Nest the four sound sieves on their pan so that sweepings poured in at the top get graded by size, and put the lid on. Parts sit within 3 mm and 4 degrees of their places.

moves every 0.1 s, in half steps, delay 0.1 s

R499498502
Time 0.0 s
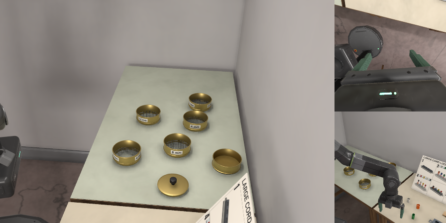C532 R399664404500600500520500402110e366558477

B503502500
R499500502 B511507500
B521514500
B531521500
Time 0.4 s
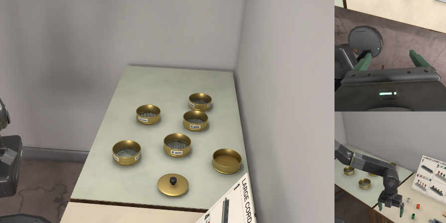C532 R401664406501600500519500402110e368558479

B539527500
B545531501
B549534501
B551535500
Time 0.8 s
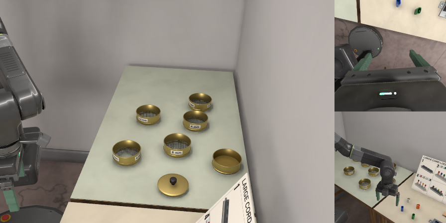C532 R417664422501600500520500402110e381558493

B551535500
B549533500
B544530500
B537525500
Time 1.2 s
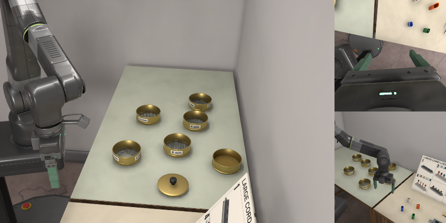C532 R436664442500600500520500402110e400558512

B529520501
B520514501
B510507500
hold
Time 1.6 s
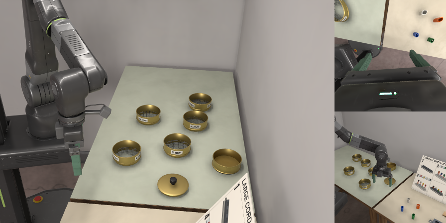C532 R446664452500600500520500402110e412559524

hold
hold
hold
R504498509
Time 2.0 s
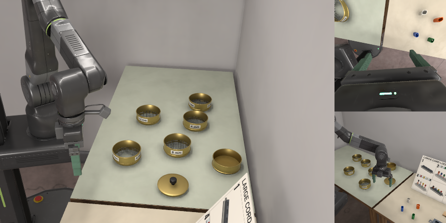C532 R445664452500600500520500402110e412558524

R508500517
R515502527500502500500
R524504540
R530506554500502500500
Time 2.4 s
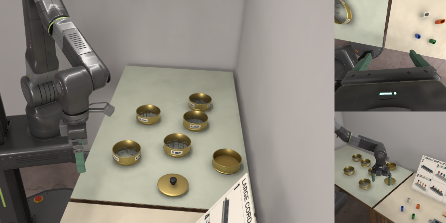C532 R448665456500600500519500402110e412558526

R537506567500504500500
R547506576500504500500
R553506584500504500500
R556506587501504498500
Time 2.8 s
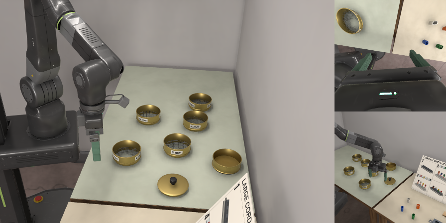C532 R457666471500600500516500401110e412557533

R557506585501504498500
R555506584500504500500
R555508584500504500500
R553510584502504499500
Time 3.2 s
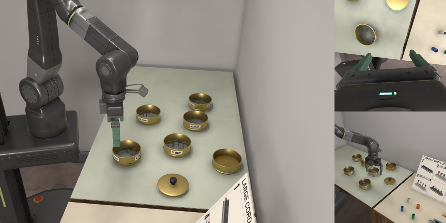C532 R470668490500600499513499401110e413556539

R553512584502506499500
R555510586
R553508590501504498500
R553508592501506498500
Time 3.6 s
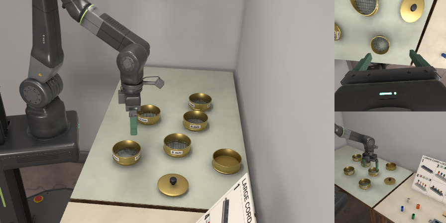C532 R482670508500600499510499400110e416556544

R553510592
R553510590502504501500
R555510586502504501500
R557508585501504498500
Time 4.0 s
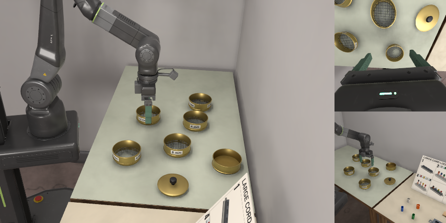C532 R493672528500600499506499400110e422557549

R556506587501504498500
R556508587502504499500
R557510585502504499500
R556510582502506501500
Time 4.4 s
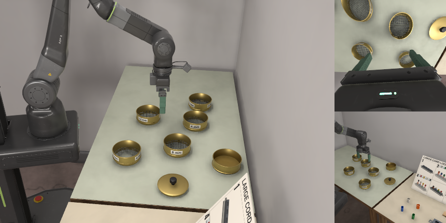C532 R506675547500600499503499400110e430560555

R553510584500506500500
R553512586501504498500
R553512586502504499500
R553514584
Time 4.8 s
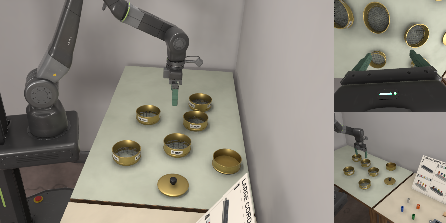C532 R518677566500600499499499400110e440565563

R554516582501504498500
R552522579501506498500
R550528579
R548532578500504500500
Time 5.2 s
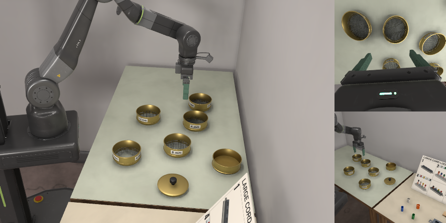C532 R530682584500600499495499400110e451573572

R547532578500504500500
R542534570502504499500
R541534561502504499500
R533528551
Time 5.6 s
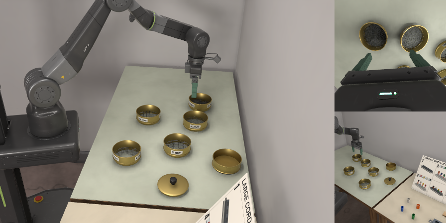C532 R540690601500600499492499400110e461583582

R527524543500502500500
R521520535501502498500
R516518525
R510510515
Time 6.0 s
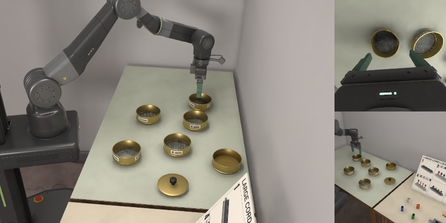C532 R546695610500600499491499400110e467592588

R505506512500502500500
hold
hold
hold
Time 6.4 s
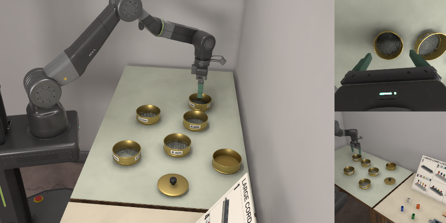C532 R548697613500600499490499401110e468595590

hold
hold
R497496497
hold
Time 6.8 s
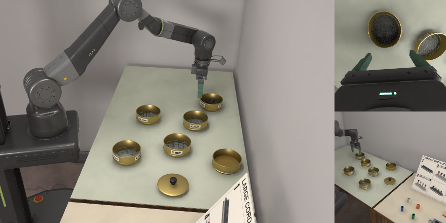C532 R548696613500600499490499401110e468595590

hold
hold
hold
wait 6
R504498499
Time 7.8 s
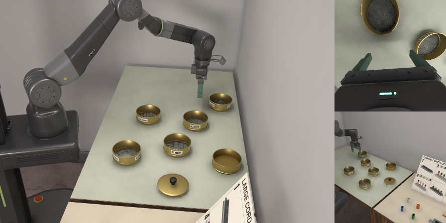C532 R547696612500600499490499401110e468594590

R515500500
R529500502
R541502503
R553504505
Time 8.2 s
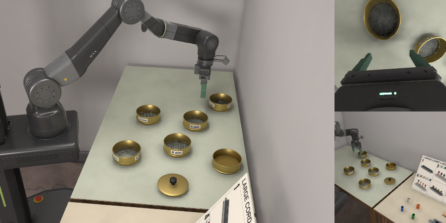C532 R552696613500600499490499401110e470597590

R563508503
R560514502
R551516502
R541514501
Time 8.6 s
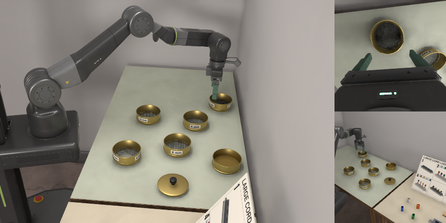C532 R565699614500600499490499401110e479610592

R531514501
R521512500
R511506499
R502502499
